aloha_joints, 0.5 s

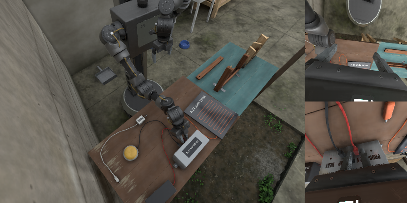R joints 43 -5 -1 72 16 -84 -19, 748 -221 54, 51 6 -86, -11 99 0, 26. L joints 140 -7 -102 117 -48 36 -137, 313 -53 293, 0 0 -100, 0 100 0, 110. Torso joints 705. Base. Camera 853 -560 964, -40 33 -85, 62 79 1
[2.452, -0.126, -1.773, 2.041, -0.835, 0.621, -2.394, 1.00, 0.747, -0.089, -0.011, 1.253, 0.275, -1.464, -0.337, 0.23, 0.705, 0.000, 0.000, 0.000]

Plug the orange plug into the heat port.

[2.452, -0.126, -1.773, 2.040, -0.835, 0.622, -2.395, 1.00, 0.600, -0.066, -0.204, 1.581, 0.348, -1.589, -0.250, 0.23, 0.705, 0.000, 0.000, 0.000]
